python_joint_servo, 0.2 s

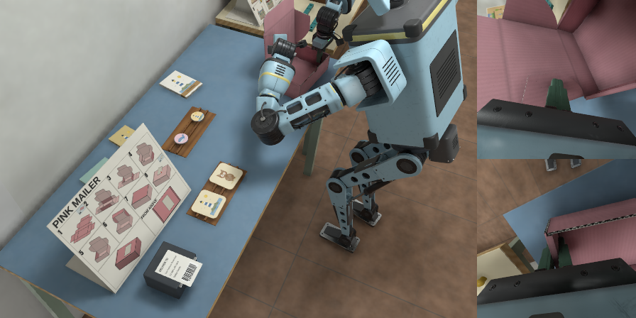R joints 121 34 -115 123 -99 70 -90, 383 -130 841, 1 -1 -100, -1 100 -1, 9. L joints 76 47 -54 130 -128 57 -68, 484 78 973, 51 -64 -57, -35 45 -82, 0. Torso joints 413. Base. Camera -253 1346 2041, 38 -52 -77, -81 -59 0
right.servo_j([2.117, 0.591, -1.999, 2.153, -1.724, 1.223, -1.574])
right.gripper.move(0.009)
left.servo_j([1.320, 0.829, -0.950, 2.277, -2.232, 0.997, -1.181])
left.gripper.move(0.000)
torso.move(0.413)
base.move(0.000, 0.000, 0.000)

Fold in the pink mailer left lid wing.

right.servo_j([2.105, 0.586, -2.008, 2.143, -1.733, 1.216, -1.577])
right.gripper.move(0.000)
left.servo_j([1.330, 0.809, -0.955, 2.251, -2.230, 0.997, -1.191])
